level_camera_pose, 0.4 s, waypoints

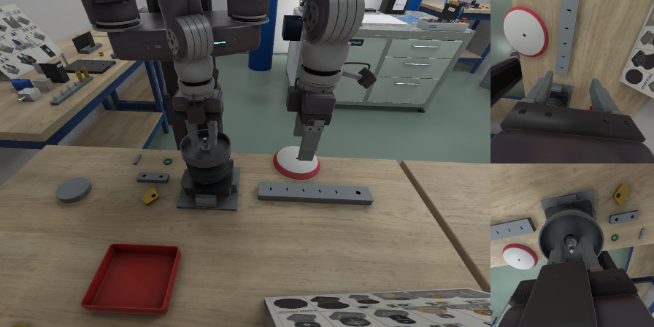R -92 332 432, 0 100 0, -100 0 5, 34. L 126 286 375, 0 100 0, -5 0 -100, 70. Base. Camera 499, 1 68 73, 100 -2 0
R477583358500600500400500505034 L531572344500600500495500400070 B500500500

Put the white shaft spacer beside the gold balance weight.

R477587358500600500400500505030 L532572344
